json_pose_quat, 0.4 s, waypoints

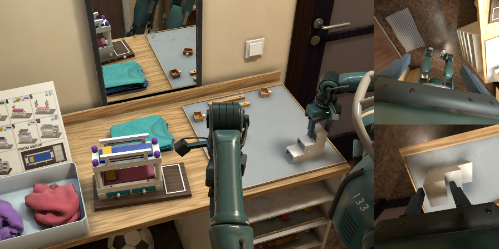R 191 -540 114, 0 0 -100, 81 58 0, 56. L 406 95 435, 0 0 -100, 0 -100 0, 110. Base. Camera 284 755 1205, 22 -73 -65, -96 -27 -1
{"right": {"position": [0.191, -0.540, 0.114], "rotation": [0.001, 0.458, 0.889, -0.001], "gripper": 0.056}, "left": {"position": [0.406, 0.095, 0.435], "rotation": [0.000, -1.000, -0.001, 0.000], "gripper": 0.110}, "base": [0.000, 0.000, 0.000]}

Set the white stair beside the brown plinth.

{"right": {"position": [0.192, -0.541, 0.114], "gripper": 0.028}}
